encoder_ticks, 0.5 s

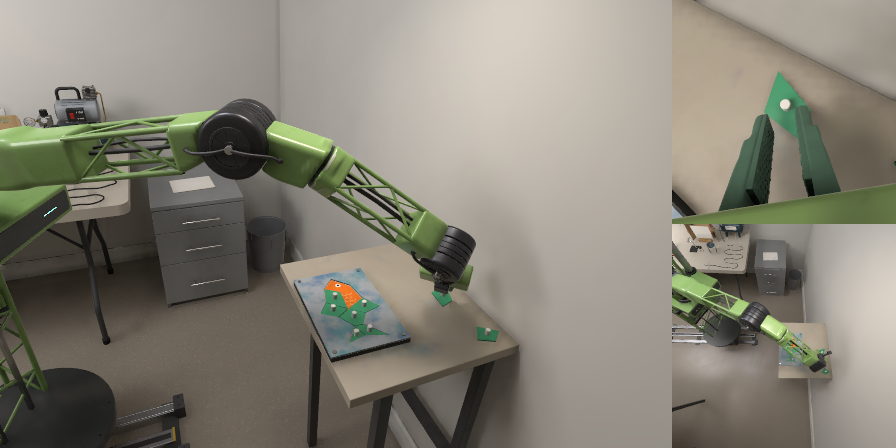R joints 3 74 48 47 56 80, 1201 78 50, 21 59 -78, 94 -34 0, 22. Torso joints 735. Base. Camera 932 -793 695, -1 87 -49, 100 5 6
2087,2891,2589,2581,2685,2960,22,735,0,0,2048

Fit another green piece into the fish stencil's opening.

2071,2929,2547,2581,2678,2975,22,735,0,0,2048
